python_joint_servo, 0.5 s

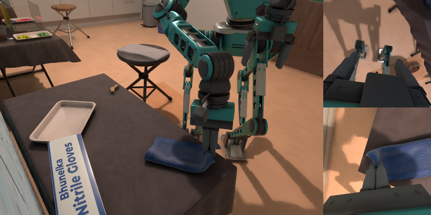R joints 47 17 -49 54 -137 71 39, 584 -170 55, 20 9 -98, -23 -96 -13, 6. L joints 67 15 -84 107 69 -97 90, 347 -8 204, 0 0 -100, 0 -100 0, 94. Torso joints 16. Camera 976 -285 432, -83 -2 -56, -6 100 5
right.servo_j([0.812, 0.291, -0.855, 0.948, -2.400, 1.232, 0.686])
right.gripper.move(0.006)
left.servo_j([1.168, 0.260, -1.458, 1.865, 1.198, -1.684, 1.563])
left.gripper.move(0.094)
torso.move(0.016)

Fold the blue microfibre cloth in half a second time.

right.servo_j([0.662, 0.487, -0.638, 1.078, -2.042, 1.120, 0.419])
right.gripper.move(0.000)
